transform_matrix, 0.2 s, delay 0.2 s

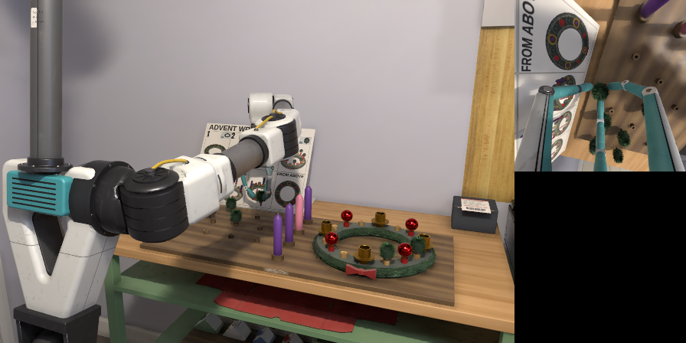R 757 -114 922, 0 0 -100, -98 19 0, 34, tips 0 -24 198, 20 12 199, -19 12 198. Base. Camera -540 -656 1371, 89 38 -25, 39 -92 -1
matrix: -0.192 -0.981 0.004 0.757 -0.981 0.192 -0.003 -0.114 0.002 -0.005 -1.000 0.922; gripper: 0.034; thumb: 0.000 -0.024 0.198; index: 0.020 0.012 0.199; middle: -0.019 0.012 0.198
base: 0.000 0.000 0.000

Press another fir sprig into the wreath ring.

matrix: -0.192 -0.981 0.004 0.740 -0.981 0.192 -0.003 -0.187 0.002 -0.004 -1.000 1.012; gripper: 0.019; thumb: 0.000 -0.006 0.194; index: -0.002 -0.002 0.191; middle: 0.002 -0.001 0.191
